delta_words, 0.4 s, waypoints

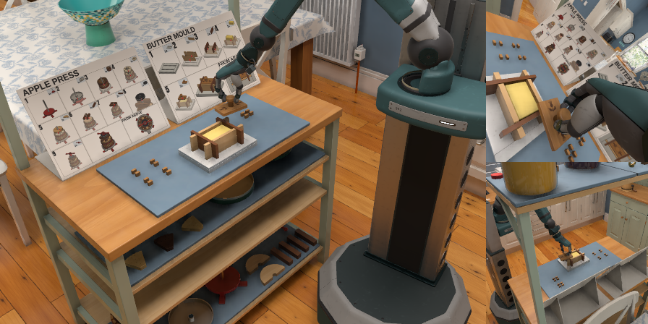R -78 802 1460, 1 100 -1, -93 1 36, 23, tips 16 25 124, 22 63 125, 4 64 125. Base. Camera 961, -3 59 81, 100 4 0

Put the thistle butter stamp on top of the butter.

R left 30 down 3 near 48 tipnear 1 ccw 5 close 15t500508498i500495499m500498499 B500500500
